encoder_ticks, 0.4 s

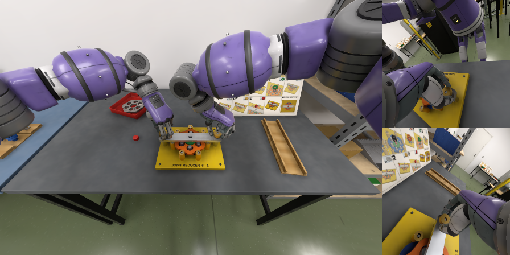R joints 137 13 -117 92 100 -104 169, 488 -94 82, 0 -1 -100, -10 -99 1, 21, tips 15 28 124, 24 64 126, 6 64 125, -10 43 56. L joints 120 34 -94 78 128 -88 -94, 488 104 83, 0 0 -100, 72 69 0, 20, tips 15 -30 124, 24 -64 125, 6 -66 125, -11 -43 55. Torso joints 386. Base. Head 0 45. Camera 181 0 418, 71 0 -71, 0 -100 0
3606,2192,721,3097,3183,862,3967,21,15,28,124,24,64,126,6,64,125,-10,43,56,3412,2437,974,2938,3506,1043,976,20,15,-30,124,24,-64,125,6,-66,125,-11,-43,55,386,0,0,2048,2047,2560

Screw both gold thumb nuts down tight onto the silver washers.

3627,2201,709,3137,3158,887,3922,25,15,26,124,24,67,125,6,66,125,-10,43,56,3414,2456,975,2967,3505,1096,1044,25,15,-27,124,24,-65,125,7,-69,125,-11,-43,55,385,0,0,2048,2049,2559
